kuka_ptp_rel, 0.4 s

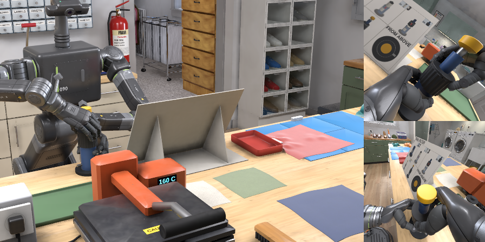R joints 101 55 -94 93 123 -55 0, 502 -163 987, -31 38 -87, 78 62 -1, 58, tips 15 12 124, 21 85 125, 4 85 125, -12 80 122, -27 82 109. L joints 52 6 -78 101 -23 -71 152, 504 -164 911, 52 -81 -29, -84 -54 -1, 46, tips 17 -18 124, 22 -77 125, 4 -80 125, -12 -80 121, -27 -76 109. Torso joints 246. Base. Camera 1957 -902 1539, -74 59 -31, 62 78 0

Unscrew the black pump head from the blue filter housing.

R: PTP_REL {A1 -2.73, A2 -21.13, A3 3.69, A4 -32.31, A5 9.47, A6 -36.96, A7 -40.62}
R: GRIP(43.2)
R: SET_thumb({thumb_x 1.3, thumb_y -1.1, thumb_z 0.1})
L: GRIP(31.3)
